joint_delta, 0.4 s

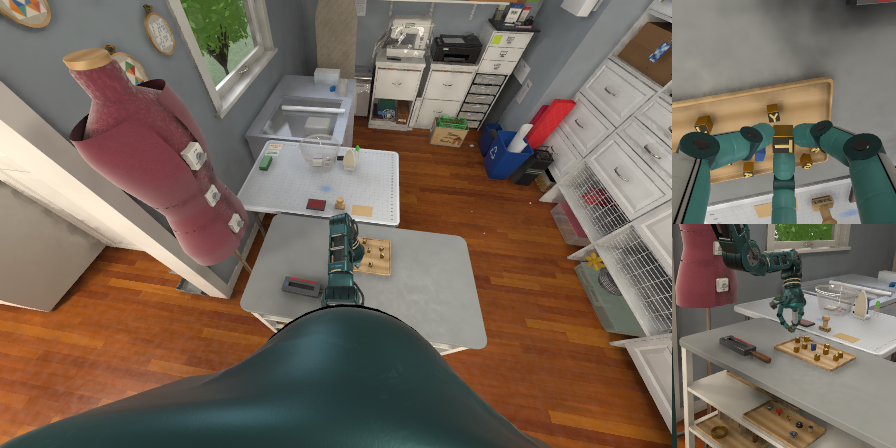R joints -7 24 66 -23 -106 -47, 516 23 859, 20 12 -97, 59 78 22, 14, tips 0 -18 152, 14 8 152, -10 6 151. Torso joints 797. Base. Camera 102 10 1681, 57 8 -82, 14 -99 0

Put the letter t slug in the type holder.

R489454563585465657486t500507497i491491495m505498498 B500500500
